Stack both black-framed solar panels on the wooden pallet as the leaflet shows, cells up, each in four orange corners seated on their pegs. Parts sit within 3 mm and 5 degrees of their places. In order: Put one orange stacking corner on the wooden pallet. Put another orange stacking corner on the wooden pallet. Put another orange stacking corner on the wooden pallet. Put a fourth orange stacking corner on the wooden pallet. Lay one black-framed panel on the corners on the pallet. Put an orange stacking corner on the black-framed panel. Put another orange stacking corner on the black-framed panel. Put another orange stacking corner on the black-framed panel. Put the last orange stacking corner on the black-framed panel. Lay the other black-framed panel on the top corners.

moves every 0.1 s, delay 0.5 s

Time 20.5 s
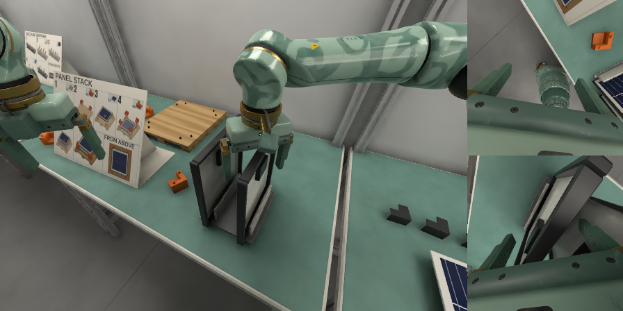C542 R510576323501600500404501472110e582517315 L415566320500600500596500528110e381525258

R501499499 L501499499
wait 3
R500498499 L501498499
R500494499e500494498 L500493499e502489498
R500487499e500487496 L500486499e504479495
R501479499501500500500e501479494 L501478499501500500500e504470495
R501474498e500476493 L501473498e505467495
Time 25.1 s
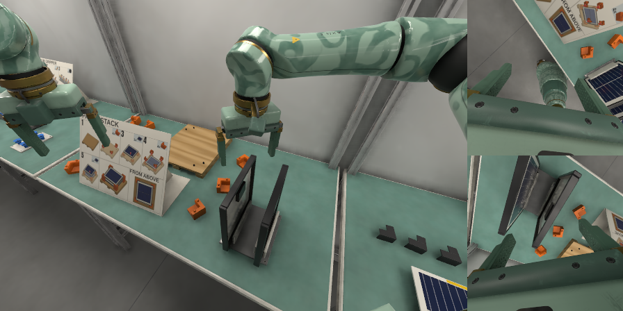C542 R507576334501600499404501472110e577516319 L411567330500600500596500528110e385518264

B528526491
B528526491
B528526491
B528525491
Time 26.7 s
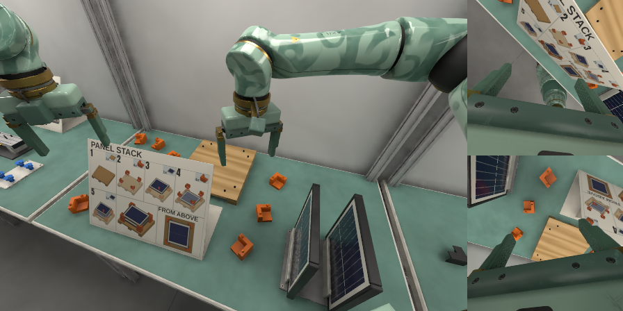C542 R507576334501600499404501472110e577516319 L412567330500600500596500528110e384518265

B509508497
B507506498
B505504499
hold
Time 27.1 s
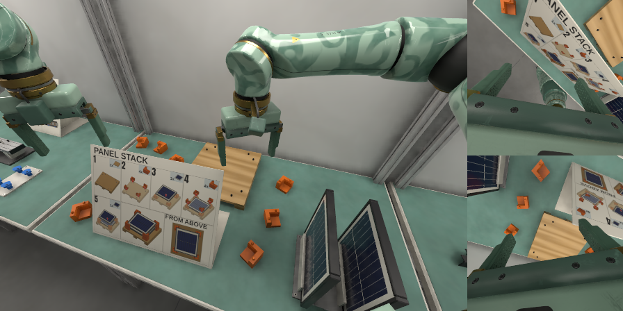C542 R507576334501600499404501472110e578516318 L412567330500600500596500528110e385518264

hold
hold
R503512493500506500466
R505526488500513500500
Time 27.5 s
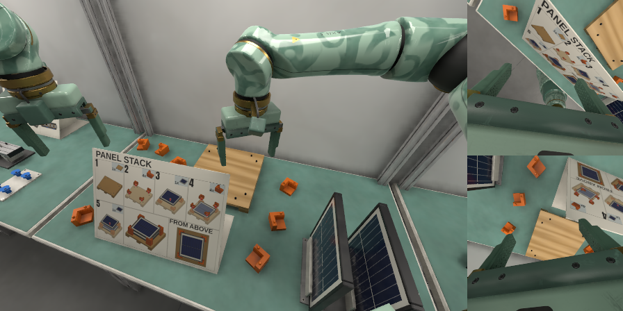C542 R507576334501600499404501472110e578516318 L412567330500600500596500528110e385518264

R507539483500518500500
R509545479500521501500
R510549477500523501500
R510551477500523500500
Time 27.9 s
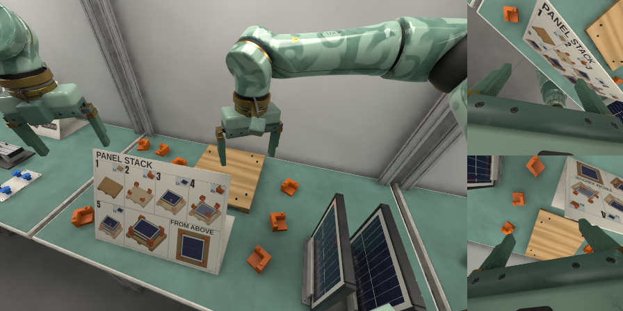C542 R507576334501600500404501473110e578517319 L411566330500600500596500528110e385518264

R509550478500523500500
R509549477500524500500
R510548477500524500500
R510549477500523500500
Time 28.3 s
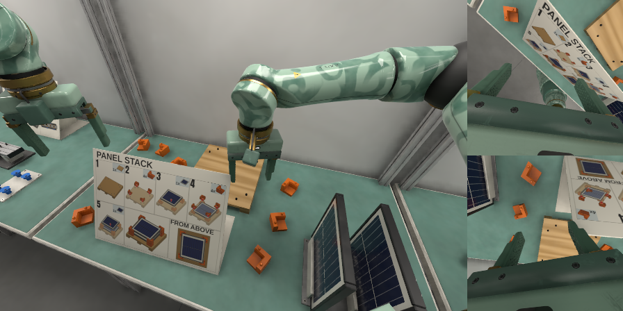C542 R510593327500600499400500500076e582527320 L412567330500600500596500528110e385518264

R510549477500523501500
R510547478500523501500
R508538482501519500500
R506528486501513500500
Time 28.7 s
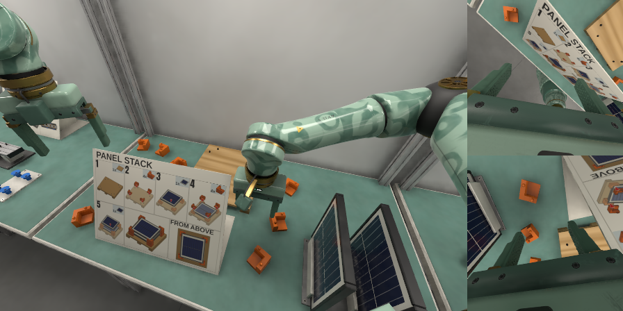C542 R514614318501600500406501534076e584541321 L412567330500600500596500528110e385518264

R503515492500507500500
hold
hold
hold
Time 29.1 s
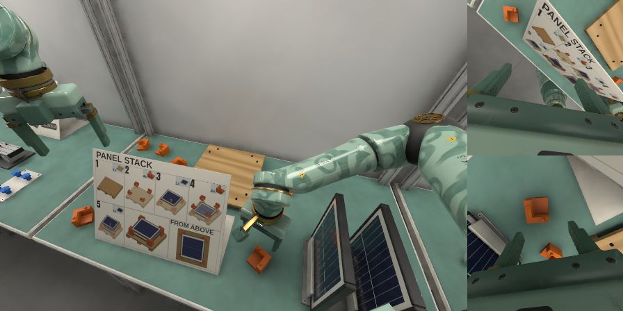C542 R518635309500600500422500562076e586555318 L412567330500600500596500528110e385518264

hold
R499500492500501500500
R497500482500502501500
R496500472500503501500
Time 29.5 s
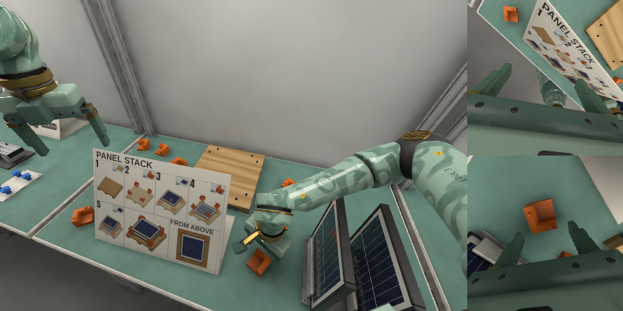C542 R519640306500600500428500569076e586558318 L412567330500600500596500528110e385518264

R496501469500504500500
R498508476500503500500
R499516486
R500522494
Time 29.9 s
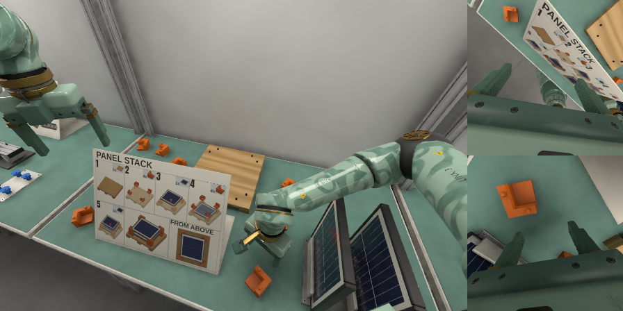C542 R519640304500600500428500570076e585559318 L411567330500600500596500528110e385518264

R500523498
R500517499
R500509500
R500503500
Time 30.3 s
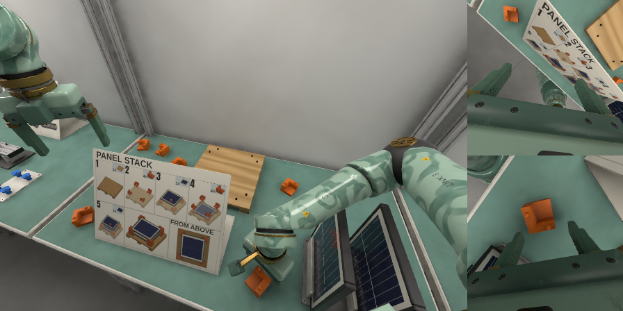C542 R518643294500600500432500573076e583564317 L412567330500600500596500528110e385518264

hold
hold
R500500500500501500460
R500500500500501500460
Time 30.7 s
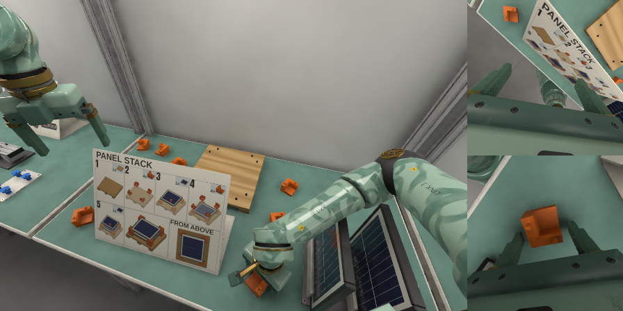C542 R518651293500600500431500573076e581569316 L412567330500600500596500528110e385518264

R501499500500500500460
R501499500500500500490
R500500500500500500490
R500500499500500500490
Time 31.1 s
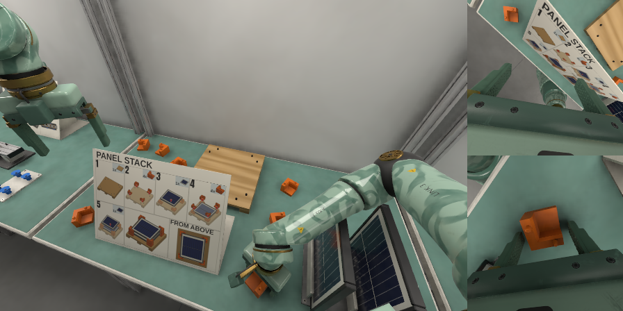C542 R518651293499600500431500573075e581569316 L412567330500600500596500528110e385518264

hold
hold
hold
hold
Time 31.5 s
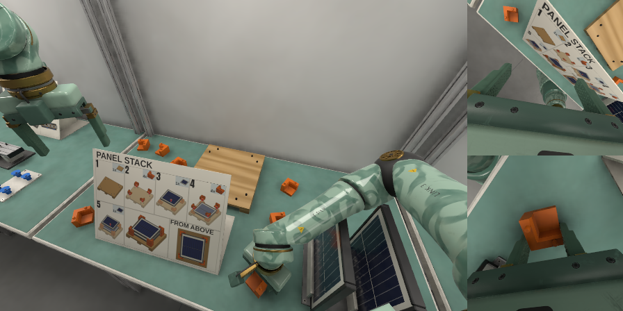C542 R518651293500600500432500573049e582569316 L411567330500600500596500528110e385518264

hold
R499485500
R499469501
R499456504500503500500
R499449507500506500500
R498447513500511499500
R497448520500515499500
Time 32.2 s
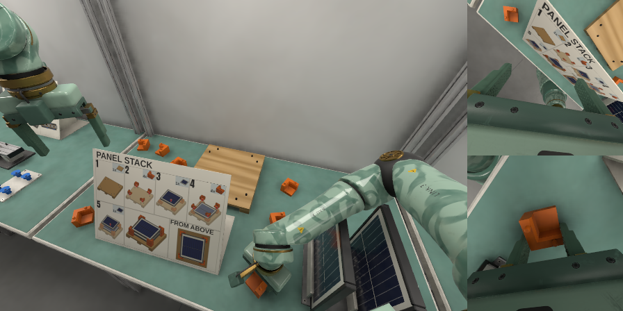C542 R518651293500600500432500573049e582568316 L412567330500600500596500528110e385518264

R496452528500518500500
R495459534500519500500
R494472543499519500500
R492485550500519500500
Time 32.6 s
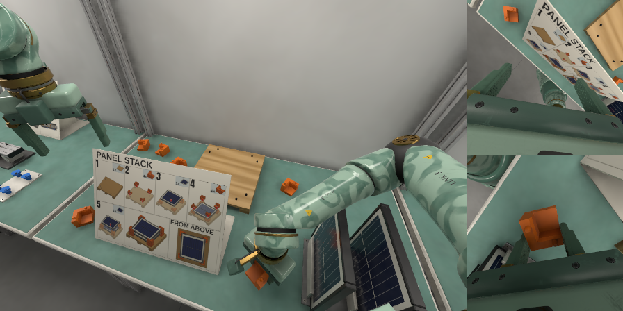C542 R518632295499600500436499577049e584556319 L412567330500600500596500528110e385518264

R492494555500518500500
R492498556501517499500
R492502555501517500500
R492506554501518500500
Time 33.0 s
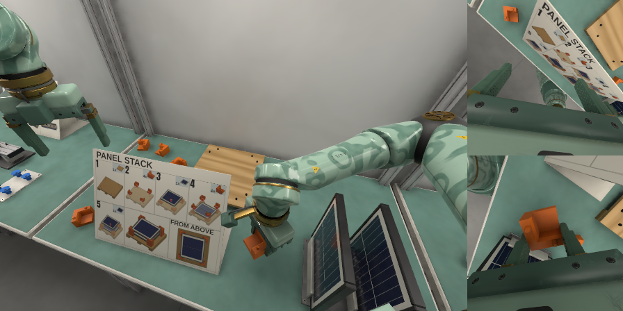C542 R515613307500600500458500591049e587547319 L412567330500600500596500528110e385518264

R494518549501519500500
R495531542501519500500
R496543533501518500500
R497547526502517500500
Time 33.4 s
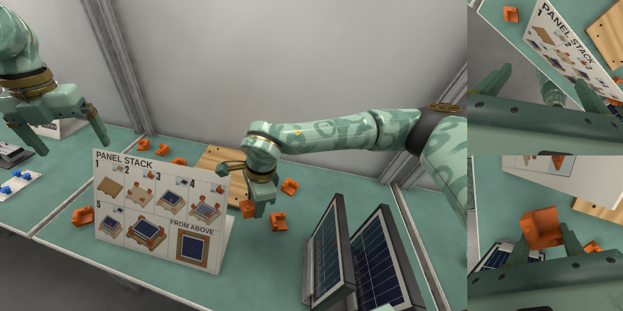C542 R511611330500600499483501598049e582546321 L412567330500600500596500528110e385518264

R498541518502514500500
R499531512501510500500
R500517505501505500500
R500506501501502500500
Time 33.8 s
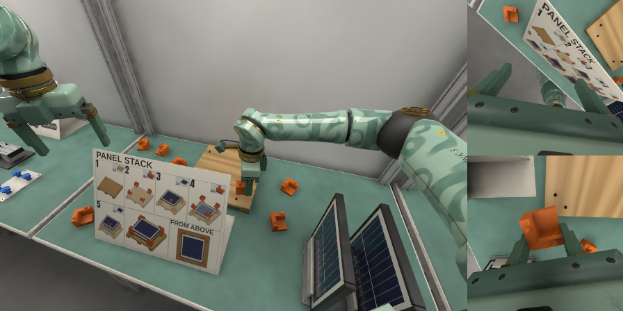C542 R508620349500600499510501599049e574553322 L412567330500600500596500528110e385518264

hold
R500500499
hold
hold
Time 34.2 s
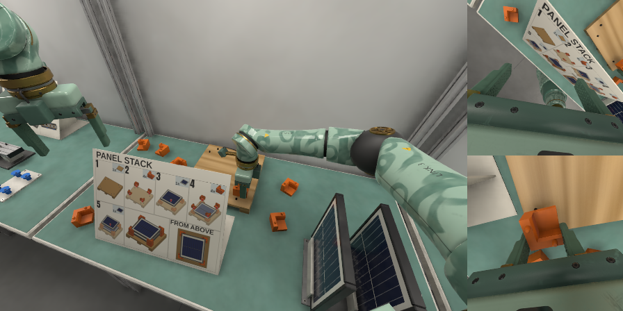C542 R507635357500600499528501596049e568561322 L412567330500600500596500528110e385518264

R499506500
R499512500501501501500
R500513499
R501510500
R500509500
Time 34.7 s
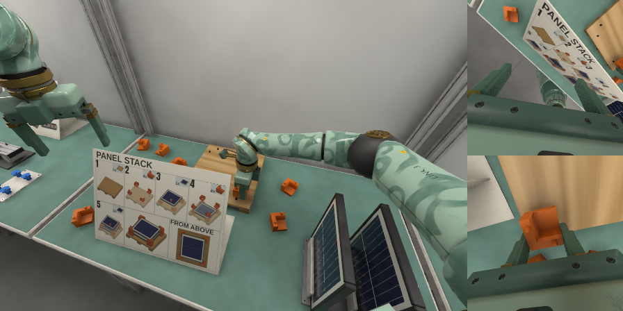C542 R507636357500600500529500596049e568561322 L412567330500600500596500528110e385518264

R500508499
hold
R500503499
hold
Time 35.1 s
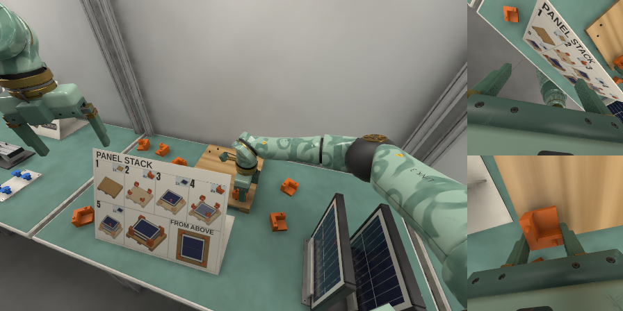C542 R507640357499600501530500595049e568564321 L412567330500600500596500528110e385518264

hold
R500503499500500500527
hold
hold
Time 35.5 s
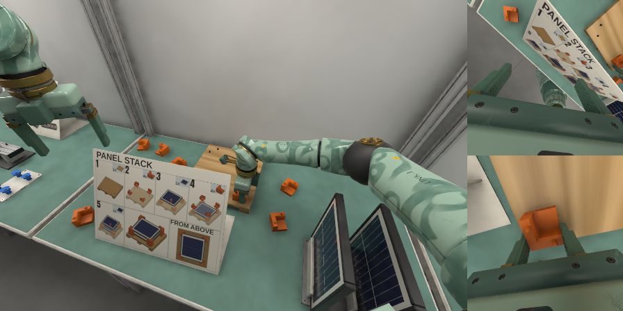C542 R507642357499600501530500596049e567565321 L411567330500600500596500528110e385518264

hold
R500491499
R500478500
R506470506501502501500
R518469516502506504500
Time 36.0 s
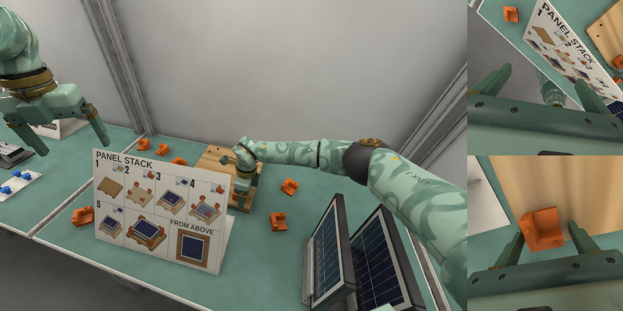C542 R507643357499600501530500596076e567565320 L412567330500600500596500528110e385518264

R529477526503509506500
R537489533504512507500
R540497536504513508500
R541500537505514508500
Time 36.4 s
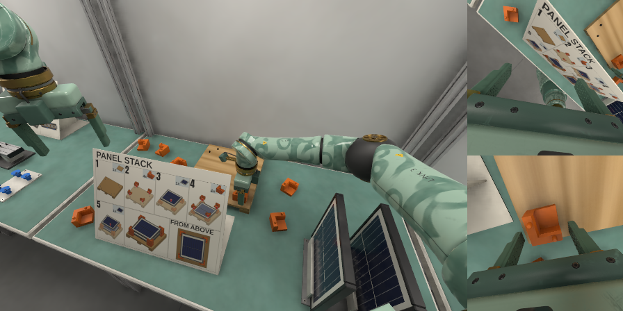C542 R508636358499600501531499595076e570561321 L412567330500600500596500528110e385518264

R541500537505514508500
R542502537506514508500
R537505532505512508500
R527510524504510506500
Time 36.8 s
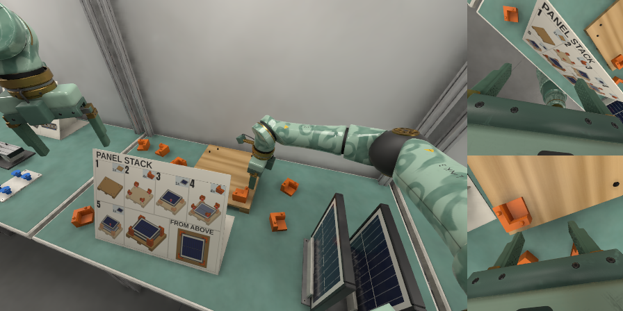C542 R521630371489599507545499589076e581559319 L411567330500600500596500528110e385518264

R515510514503507504500
R506506505
R501501501
hold
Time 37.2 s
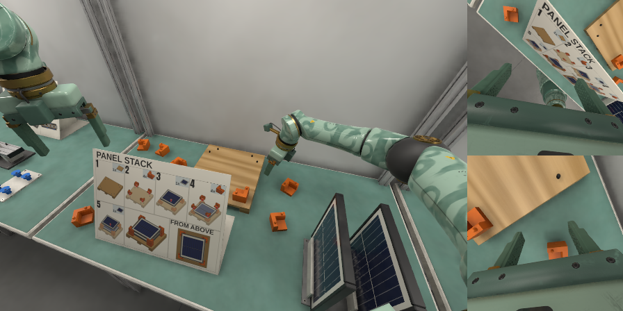C542 R539632387478596517563500577076e587562316 L411566330500600500596500528110e385518264

hold
hold
hold
R499499499
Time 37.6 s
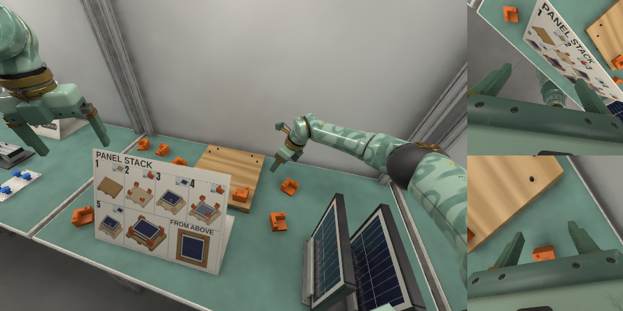C542 R541634390477595520567500575076e587564316 L411567330500600500596500528110e385518264

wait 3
B501501500
B502502501
B504504502
B506506503
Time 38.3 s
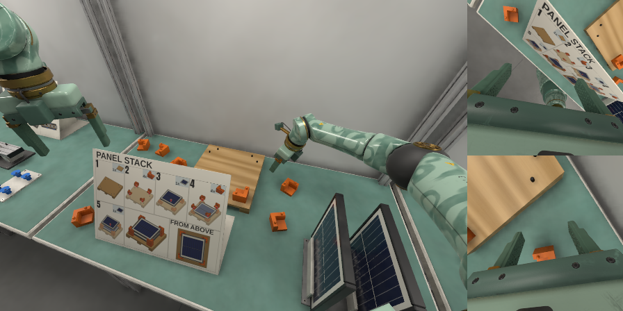C542 R541634390477595520567500575076e587564316 L412567330500600500596500528110e385518264

R499499500 B509509504
B511511506
B513513507
B514515508
B516516508
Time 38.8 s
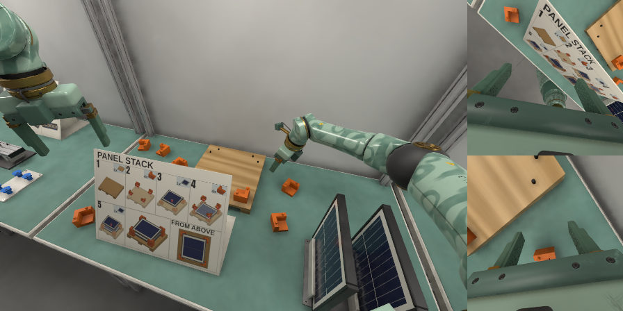C542 R541634390477595520567500575076e586564316 L411566330500600500596500528110e384518264

B518518509
B520520510
B522522511
B523523512
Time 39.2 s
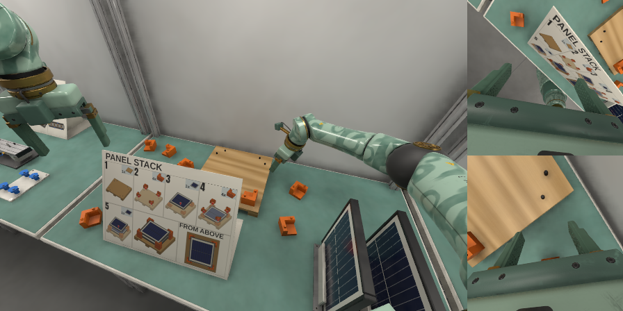C542 R541634390477595520567500575076e586564316 L411566330500600500596500528110e385518264

B524524512
B525525513
B526526513
B526527514
